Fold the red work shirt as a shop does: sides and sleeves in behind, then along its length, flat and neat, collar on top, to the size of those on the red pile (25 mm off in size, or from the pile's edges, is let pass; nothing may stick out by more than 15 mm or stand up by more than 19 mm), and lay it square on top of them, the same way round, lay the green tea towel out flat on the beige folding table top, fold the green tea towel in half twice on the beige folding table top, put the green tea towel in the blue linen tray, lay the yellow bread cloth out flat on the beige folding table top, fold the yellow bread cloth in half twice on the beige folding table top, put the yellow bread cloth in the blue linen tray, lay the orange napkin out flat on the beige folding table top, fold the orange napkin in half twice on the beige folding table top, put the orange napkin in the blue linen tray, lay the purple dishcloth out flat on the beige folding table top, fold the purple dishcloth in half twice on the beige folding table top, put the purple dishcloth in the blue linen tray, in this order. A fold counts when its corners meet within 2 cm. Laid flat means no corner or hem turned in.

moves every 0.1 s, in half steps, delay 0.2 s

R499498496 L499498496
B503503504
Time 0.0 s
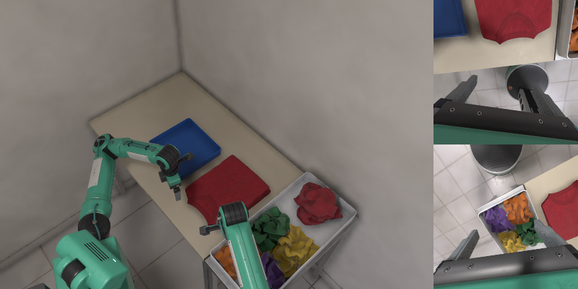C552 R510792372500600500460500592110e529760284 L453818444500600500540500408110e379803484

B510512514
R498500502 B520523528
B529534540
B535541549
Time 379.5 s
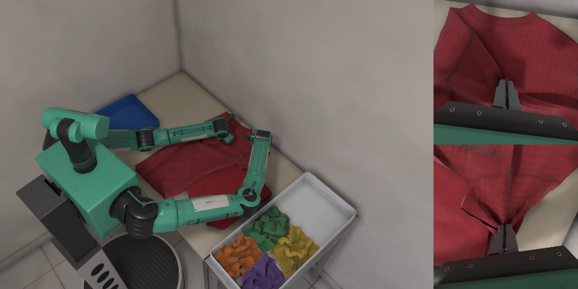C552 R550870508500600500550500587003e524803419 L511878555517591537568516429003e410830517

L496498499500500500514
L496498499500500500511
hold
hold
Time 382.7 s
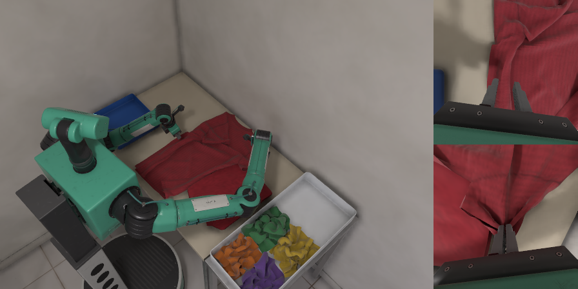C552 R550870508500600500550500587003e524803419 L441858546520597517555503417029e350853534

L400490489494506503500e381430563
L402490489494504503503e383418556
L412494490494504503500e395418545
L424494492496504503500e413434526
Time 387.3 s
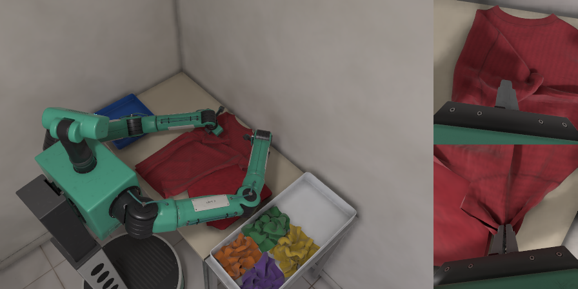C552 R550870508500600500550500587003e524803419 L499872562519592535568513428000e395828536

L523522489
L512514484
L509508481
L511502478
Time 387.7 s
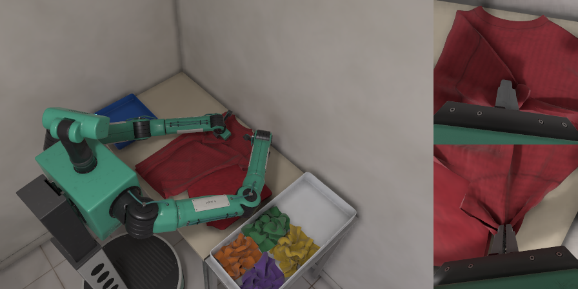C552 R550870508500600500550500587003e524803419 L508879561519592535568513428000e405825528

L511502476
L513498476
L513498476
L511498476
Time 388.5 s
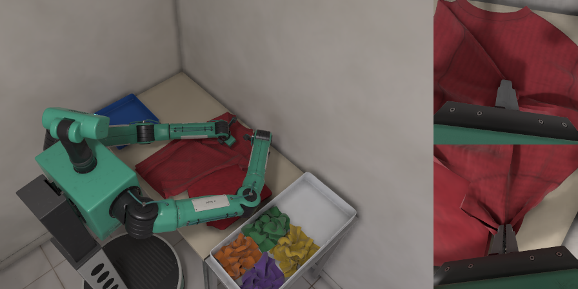C552 R550870508500600500550500587003e524803419 L514880551519592535568513427000e411824522

L511496476
L505484481
L498470486e505486505
L491454493
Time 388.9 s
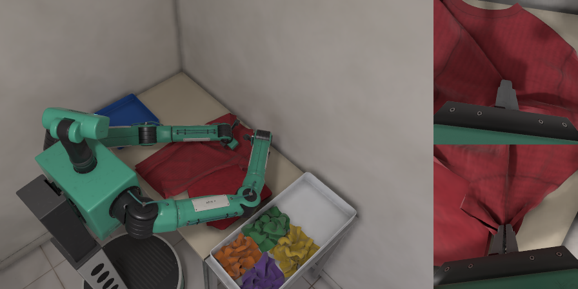C552 R550870508500600500550500587003e524803419 L517880546519592535568513427000e414823519

L483448496
L480446499
L472450500498504500514
L451454509496514499509
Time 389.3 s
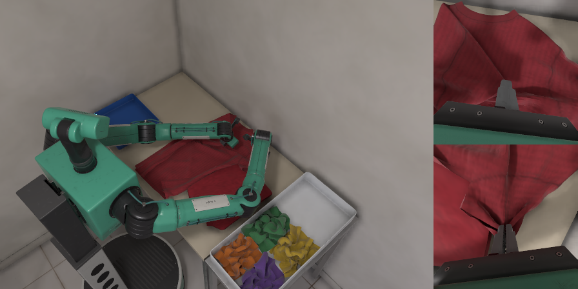C552 R550870508500600500550500587003e524803419 L516872545520592535568513427000e412822522

L426462516492526499510
L410468524490532499500
L406468525490534497507
L405470525490534497500e403514562
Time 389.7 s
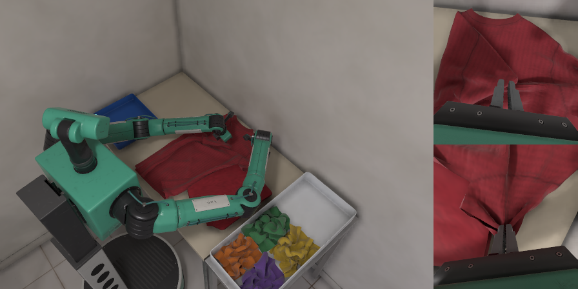C552 R550870508500600500550500587003e524803419 L507863546523592530560511421014e401826532

L408470523492532499505
L416474522492530499500
L432478517492526499500
L449484513494518499500
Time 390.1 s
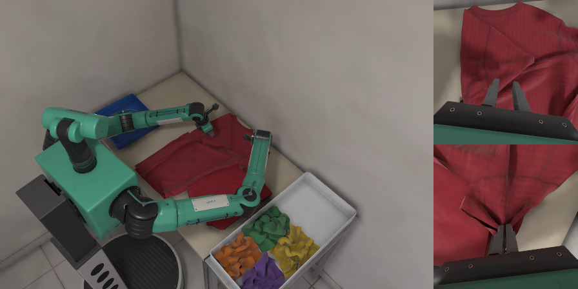C552 R550870508500600500550500587003e524803419 L486856552531594516537504407026e377830547

L469490508496510501500
L484496502498506500500
L494498501500502500505
hold
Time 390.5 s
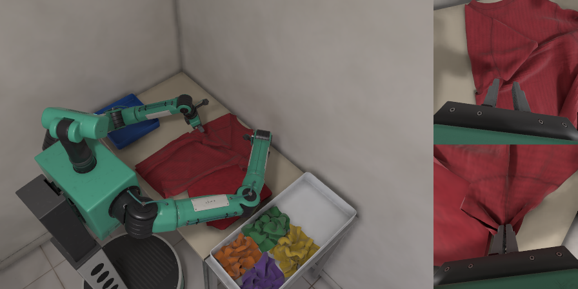C552 R550870508500600500550500587003e524803419 L477853555533594509526500404026e369830550

L498496498500500500497
hold
L498498500
hold
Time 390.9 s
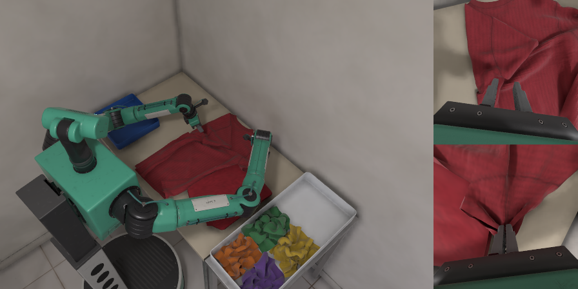C552 R550870508500600500550500587003e524803419 L476853555533594509526500403028e369830550

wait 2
R494496503 L494496497
R491494507 L487496494
R484490514 L475496491
R478486519 L464494489
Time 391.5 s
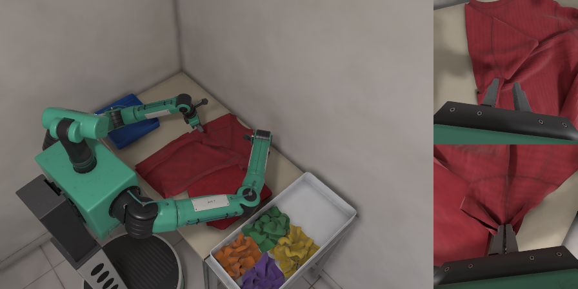C552 R549870509500600500550500587003e524803419 L476853555533594509526500403028e368830550

R471482526 L456494486
R470480530 L449492483
R468480533 L447492481
R468482533 L447494479
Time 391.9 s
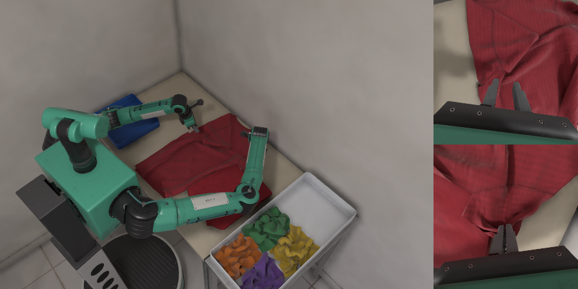C552 R546868513500600500550500587003e523802422 L470852552533594509526500403028e364831551

R468484533 L449494479
R466486533 L449494479498500502500
R466488533499500496500 L450496476499500506500
R464492533497500494500 L450496475497500510500
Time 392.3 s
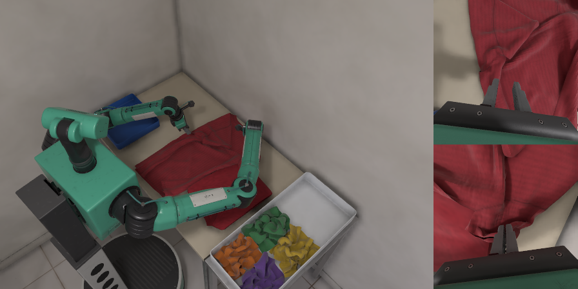C552 R539864521500600500550500586003e520801430 L458851548533594509526500403028e352833552

R464496531 L450498473497500510500
R464498531497498496500 L450500475497500510500
R464498531497498494500 L452500474495500511500e481494507
R462496531497500494500 L454500472495500511500e480482515
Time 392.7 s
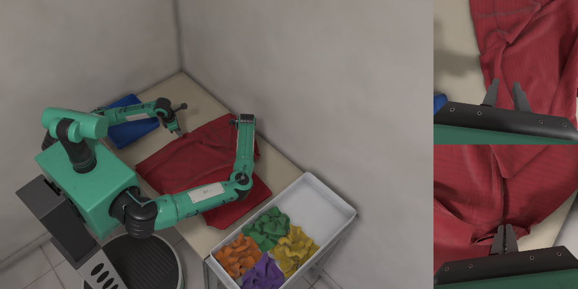C552 R531863528503600498550500586003e516800437 L447851543528596508526500403028e347834552

R464498531499500494500 L454498472498500512500e477470521
R464500531499500494500 L452498470498500512500e477464523
R464504531497500494500 L454498470497500510500e477464521
R462506531497500494500 L455498468497500508500e479466521
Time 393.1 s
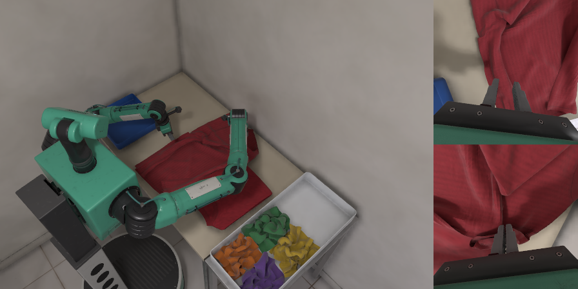C552 R524863535507600497550499587003e512799445 L438851538520598506526500403028e342829556

R460506534497500492500 L459496465497500508500e482468519
R460508532497500492500 L459498465497500508500
R460510532495498493500 L463498467497500508500e489478512
R462514531495498493500 L465500468497500508500e492472515
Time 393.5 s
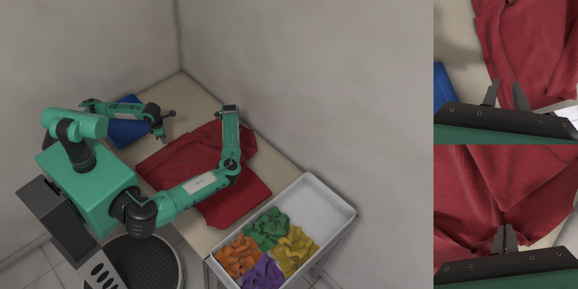C552 R517865541511599494550499586003e506800451 L430851532514599504526500403028e338823559

R462514533497500494500 L470496474497500506500
R462514531499500494500 L473498477
R467514527 L479498479
R473512522499500496500 L484498484
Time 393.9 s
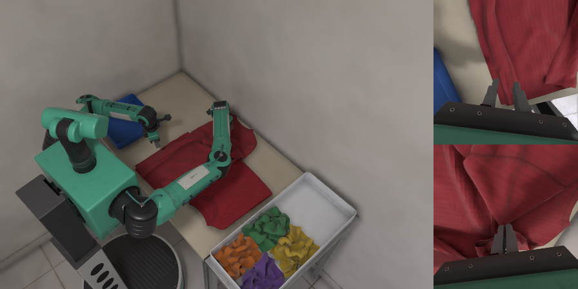C552 R509868549515598491550500587003e497800461 L422851526509600503526500404028e336819561

R482508515 L490498489
R487504508 L495498493
hold
hold
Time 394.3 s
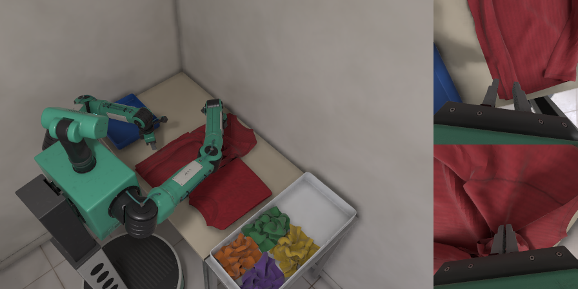C552 R503871554518598490550500586003e488801468 L419851523509600502526500404028e333819561

R499498496
hold
hold
hold
